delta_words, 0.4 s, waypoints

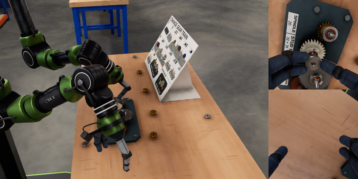R -72 569 547, 0 100 0, -67 1 74, 92, tips 0 -55 146, 12 54 147, -12 54 147. L -92 618 901, 5 100 3, 96 -5 26, 18, tips 0 19 130, 12 -16 131, -12 -17 130. Base. Camera 698, -1 53 85, 100 2 0

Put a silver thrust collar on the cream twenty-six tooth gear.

R right 0 tipaway 0 close 1t500500500i500501500m500500500 L right 0 tipaway 0 close 7t500497499i500504498m500503500 B500500500
